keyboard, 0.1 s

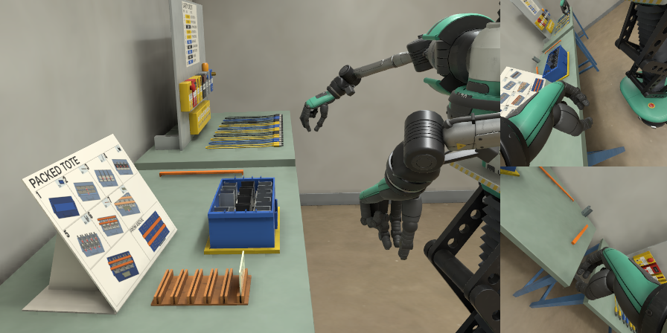R 211 346 1859, -14 98 17, -99 -13 -7, 12, tips 15 34 124, 23 60 126, 6 60 125, -10 40 66, -21 39 60. L 219 337 771, 2 100 3, 16 3 -99, 23, tips 15 -28 124, 24 -66 125, 6 -66 125, -10 -40 66, -21 -39 59. Base. Camera 507, -1 25 97, 100 4 0

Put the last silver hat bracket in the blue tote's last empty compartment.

B -3 -17 1.8
